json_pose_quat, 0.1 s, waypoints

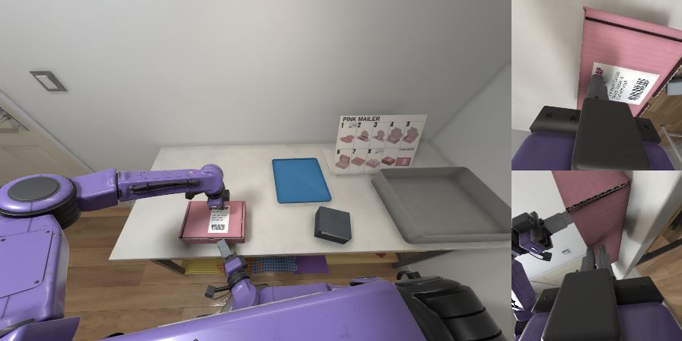R 331 79 65, 90 37 -24, -28 5 -96, 10. L 477 74 88, 5 -1 -100, -99 15 -5, 0. Base. Head -9 50. Camera 125 -13 726, 63 -10 -77, -16 -99 0
{"right": {"position": [0.331, 0.079, 0.065], "rotation": [0.535, -0.618, 0.490, -0.302], "gripper": 0.010}, "left": {"position": [0.477, 0.074, 0.088], "rotation": [0.015, -0.650, 0.760, -0.018], "gripper": 0.000}, "base": [0.000, 0.000, 0.000], "head": [-0.163, 0.881]}

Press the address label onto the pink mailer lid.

{"right": {"position": [0.335, 0.079, 0.061], "rotation": [0.530, -0.620, 0.493, -0.304], "gripper": 0.009}, "left": {"position": [0.447, 0.079, 0.078], "rotation": [0.009, -0.650, 0.760, -0.016]}, "base": [0.000, 0.000, -0.001], "head": [-0.162, 0.881]}
